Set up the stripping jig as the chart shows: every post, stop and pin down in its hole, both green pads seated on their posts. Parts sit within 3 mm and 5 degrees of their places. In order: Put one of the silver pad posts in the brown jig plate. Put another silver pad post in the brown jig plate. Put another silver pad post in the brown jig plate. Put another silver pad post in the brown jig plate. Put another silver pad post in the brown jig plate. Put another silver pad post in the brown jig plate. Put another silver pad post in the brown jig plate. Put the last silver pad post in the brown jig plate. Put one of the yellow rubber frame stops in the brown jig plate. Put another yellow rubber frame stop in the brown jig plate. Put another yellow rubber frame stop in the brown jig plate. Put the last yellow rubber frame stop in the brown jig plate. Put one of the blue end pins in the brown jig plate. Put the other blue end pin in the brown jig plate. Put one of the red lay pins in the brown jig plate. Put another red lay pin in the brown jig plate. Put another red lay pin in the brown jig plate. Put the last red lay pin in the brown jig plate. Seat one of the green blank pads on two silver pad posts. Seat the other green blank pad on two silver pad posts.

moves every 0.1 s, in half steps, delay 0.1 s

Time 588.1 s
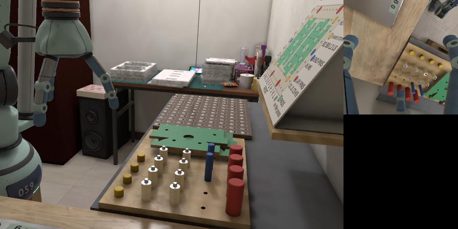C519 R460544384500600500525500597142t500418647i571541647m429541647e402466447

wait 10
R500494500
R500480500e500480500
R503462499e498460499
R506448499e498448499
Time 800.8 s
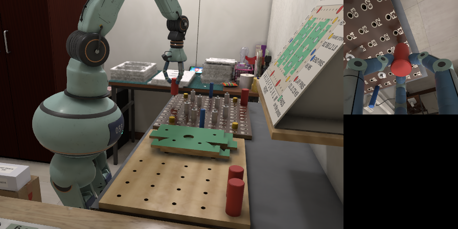C519 R511580600500600499457501590027t500479645i519512646m483510645e468455558

R503514499
hold
hold
hold
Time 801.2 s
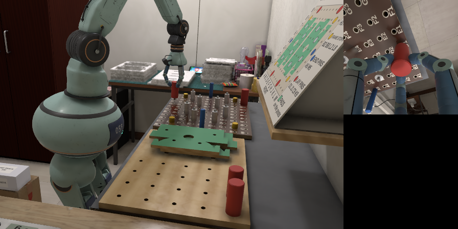C519 R511584601500600500457500590027t500479645i519512646m483510645e470457560

R500502500498500499500
R500506500497500498500
R500508500
R500508500
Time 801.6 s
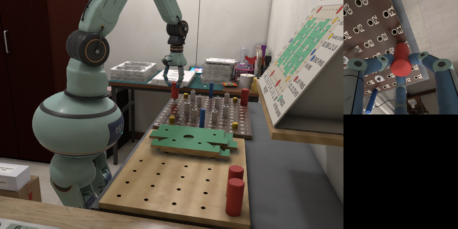C519 R511585601501600499457502590027t500479645i519512646m483510645e470457560

R500510500
R501514498
R501516498
R500514500
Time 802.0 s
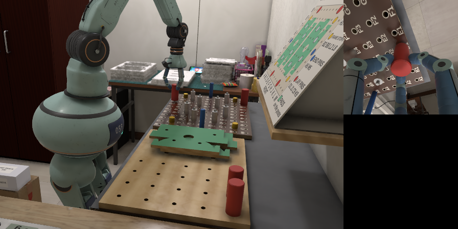C519 R511587601501600498457502590027t500479645i519512646m483510645e471458562

R500508500i465479473m534484476
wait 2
Rt500514493i480488489m519491490
Rt500499500i499500500m500499500
Rt500498500i502501500m498501500
R500504500t500496500i503502500m497502500
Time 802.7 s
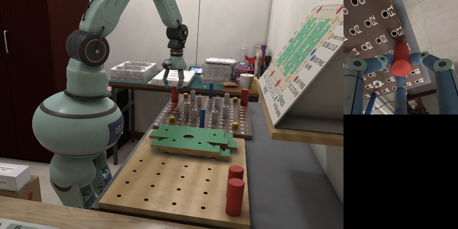C519 R511588601501600499457502590029t500477645i521513646m482511646e472459562

Rt500492500i506503500m492505500
Rt500491501i507503500m491505500
Rt500495501i504502500m493503501
Rt500498501m497501501
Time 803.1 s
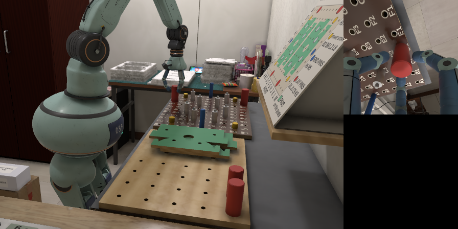C519 R511589601501600498457502590046t500469646i527516646m474515646e472459563

hold
hold
R500492500
R500478500
R502464487
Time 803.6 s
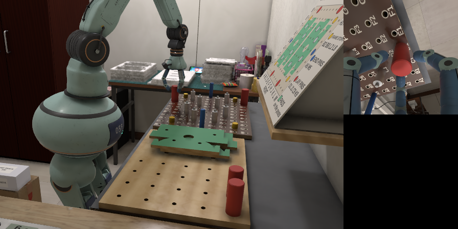C519 R511588601501600498457502590048t500468647i527516646m472516647e472459562

R504454462
R508460433
R514474411
R516486400498500499500
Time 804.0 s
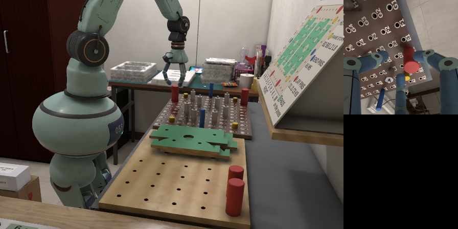C519 R513579591501600499457501590048t500468647i527516646m472516647e467454554

R516490397
R518494394
R521498394498500499500
R522500395
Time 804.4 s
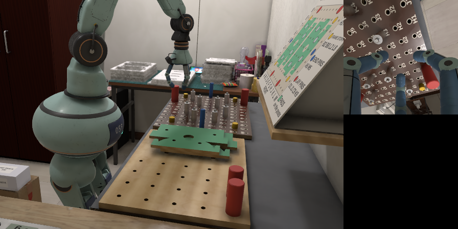C519 R516577568502600499457501590048t500468647i527516646m472516647e464450543

R522500395
R519500395
R521502394498500499500
R521502396
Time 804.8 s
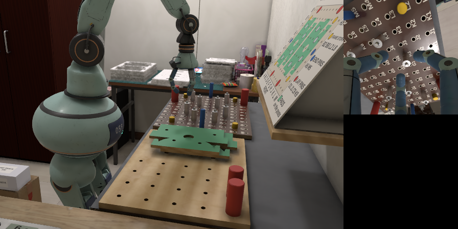C519 R521577545502600499457501590048t500468647i527516646m472516647e463449535

R519500395
R518500397
R521502394497500498500
R522502395
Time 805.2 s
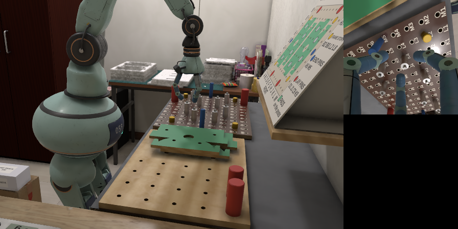C519 R525577522503600500457501590048t500468647i527516646m472516647e465450528

R523502393
R522502395
R522502395498500499500
R522500392
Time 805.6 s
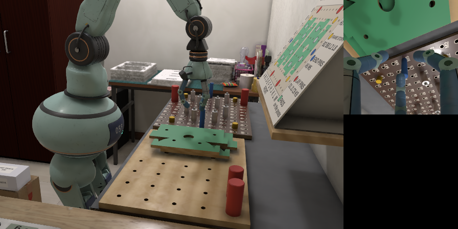C519 R529578499503600499457502590048t500468647i527516646m472516647e469452520

R521500394
R519500395
R521500396498500499500
R519502395
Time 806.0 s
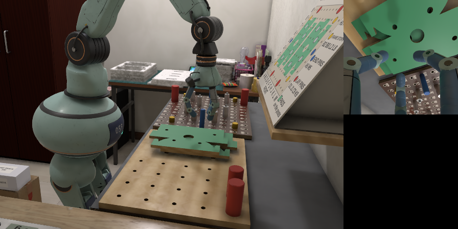C519 R534577476503600500457502590048t500468647i527516646m472516647e474457510

R516504393498500499500
R515504395
R518502397
R521500396498500499500
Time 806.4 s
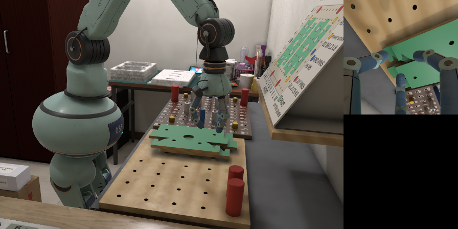C519 R537578452504600500457502590048t500468647i527516646m472516647e479464498

R521502396
R520502398
R519502395
R518502401
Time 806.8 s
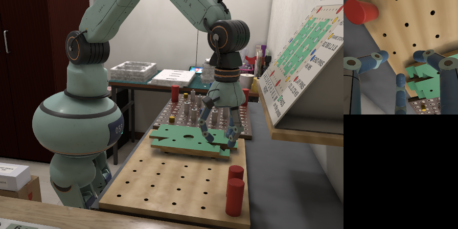C519 R542578430504600500457502590048t500468647i527516646m472516647e483474485

R515506409
R514508425
R510508442
R507510461
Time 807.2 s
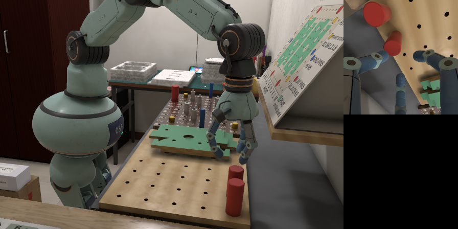C519 R545579411504600500457502590048t500468647i527516646m472516647e487488474

R504514476
R503512488
hold
R500500500499500497500
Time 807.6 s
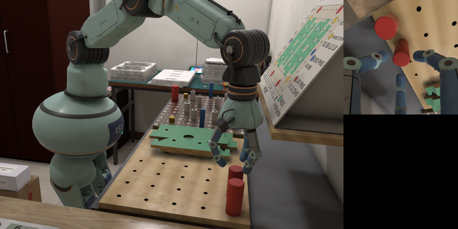C519 R546582406504600499457502590048t500468647i527516646m472516647e488495470

hold
hold
R499510502
R499520502
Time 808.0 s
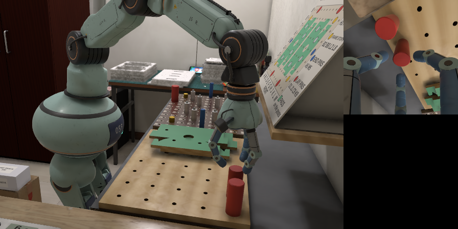C519 R546582406505600499457503590048t500468647i527516646m472516647e488494470

R499524502
R502524501
R502520501
R500514500
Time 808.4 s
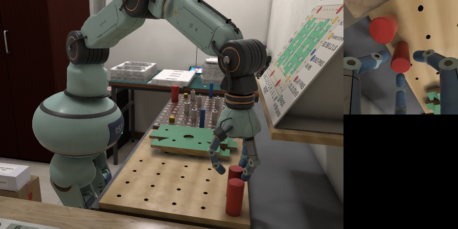C519 R545587407505600499457503590048t500468647i527516646m472516647e488496469

R498508499
hold
R500500500
hold
Rt500505500i497497500m505497500
hold
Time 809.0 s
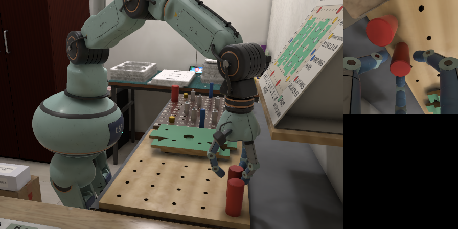C519 R545588407505600499457503590048t500468647i527516646m472516647e488497469

Rt500505500i497498500m505497500
Rt500505500i496498500m505497500
Rt500505500i496498500m505497500
Rt500505500i496498500m505497500
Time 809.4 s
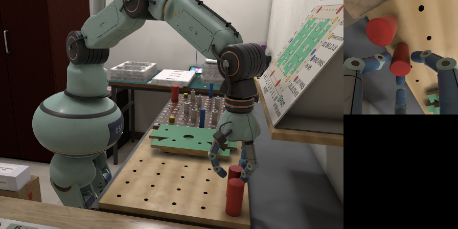C519 R545588407505600499457503590036t500474647i524514646m478513647e488496469

Rt500501500i496498500m505497500
Rt500501500i499500500m502499499
Rt500512494i486492493m516491491
Rt500524488i473485483m528484481
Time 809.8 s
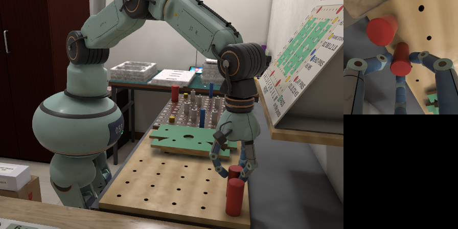C519 R545588407505600499457503590031t500476647i521512647m481511648e488496469

Rt500531482i465480474m536479472
Rt500527485i468481478m533481476
Rt500520490i475485485m526485483
R499496502
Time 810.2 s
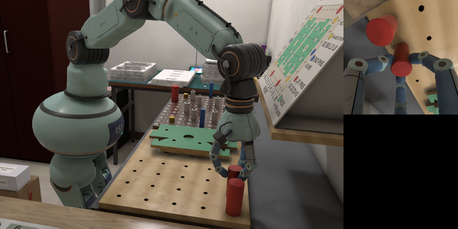C519 R545588407505600499457503590027t500479646i520512646m483510646e488497469

R499490502
R498482499
R497476501
R497464508
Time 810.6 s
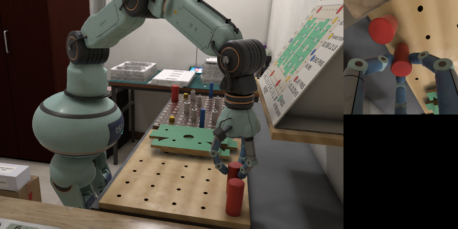C519 R545586407506600499457503590027t500479646i520512646m482510646e488495469

R495458518t500523488i472483481m529483480
R487460542t500526486i469481478m532482477
R480466566t500528483i466479474m534480473
R473474588501500503500
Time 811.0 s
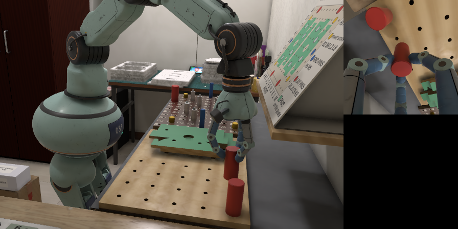C519 R543578413506600499457503590027t500479646i520512646m483510646e486487474

R468482599
R467488603t500528484
R466490605
R467494603
